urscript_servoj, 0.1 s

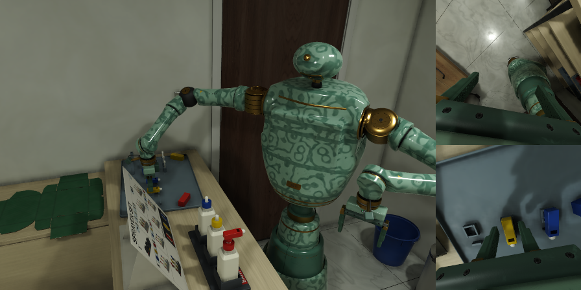R joints 89 79 -120 79 114 -65 56, 363 -583 898, 0 0 -100, -65 -76 0, 38. L joints 46 74 -61 144 103 -108 101, 270 282 991, 0 0 -100, 0 -100 0, 110. Torso joints 408. Base. Camera 1215 376 1694, -74 -52 -42, -58 82 1
servoj([1.5482, 1.3868, -2.0921, 1.3734, 1.9983, -1.1380, 0.9696]) # right
rq_move(167) # right
servoj([0.7969, 1.2937, -1.0660, 2.5051, 1.7951, -1.8845, 1.7606]) # left
rq_move(0) # left
set_torso([0.408])
set_base([0.000, 0.000, 0.0000])

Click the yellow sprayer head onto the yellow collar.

servoj([1.5128, 1.3629, -2.0961, 1.3476, 2.0017, -1.0921, 0.9480]) # right
set_base([0.000, 0.000, -0.0003])
